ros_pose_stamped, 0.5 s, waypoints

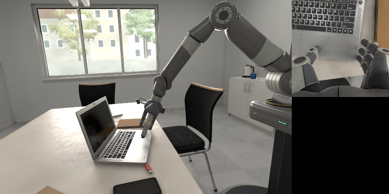R 649 -252 765, 38 -2 -92, -22 -97 -7, 120, tips 0 -73 176, 30 70 178, 0 70 178, -30 69 178. Camera 750 570 1120, -13 -97 -20, -99 15 -5
pose: {position: {x: 0.6488, y: -0.2522, z: 0.7647}, orientation: {x: -0.974, y: 0.117, z: -0.196, w: 0.013}}
gripper: {position: 0.1199}
thumb: {thumb_x: 0.0000, thumb_y: -0.0731, thumb_z: 0.1762}
index: {index_x: 0.0303, index_y: 0.0701, index_z: 0.1784}
middle: {middle_x: 0.0000, middle_y: 0.0700, middle_z: 0.1784}
ring: {ring_x: -0.0303, ring_y: 0.0692, ring_z: 0.1781}

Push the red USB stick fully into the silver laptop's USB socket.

pose: {position: {x: 0.6565, y: -0.2646, z: 0.8012}, orientation: {x: -0.961, y: 0.207, z: -0.176, w: 0.053}}
gripper: {position: 0.1021}
thumb: {thumb_x: 0.0000, thumb_y: -0.0627, thumb_z: 0.1762}
index: {index_x: 0.0303, index_y: 0.0594, index_z: 0.1784}
middle: {middle_x: 0.0000, middle_y: 0.0593, middle_z: 0.1784}
ring: {ring_x: -0.0303, ring_y: 0.0682, ring_z: 0.1784}
